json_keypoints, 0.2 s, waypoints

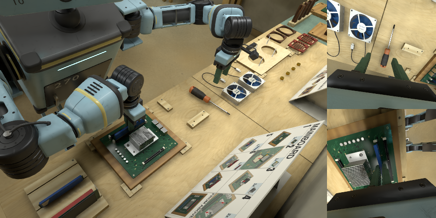R 368 34 64, 1 0 -100, -100 -2 -1, 6. L 434 428 132, 0 0 -100, 14 -99 0, 59. Base. Camera 779 -249 721, -45 49 -75, 66 74 8
{"right": {"points": [366.9, 33.5, 183.5, 380.5, 33.8, 63.6, 354.7, 33.4, 63.4]}, "left": {"points": [434.2, 427.9, 252.3, 439.7, 388.5, 132.3, 428.8, 467.2, 132.3]}, "base": [0.0, 0.0, 0.000]}

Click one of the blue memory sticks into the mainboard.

{"right": {"points": [366.8, 33.5, 175.5, 377.6, 33.8, 55.6, 357.6, 33.4, 55.4]}, "left": {"points": [433.8, 428.1, 251.6, 439.4, 388.9, 131.5, 428.4, 467.6, 131.6]}, "base": [-0.3, -0.2, 0.000]}
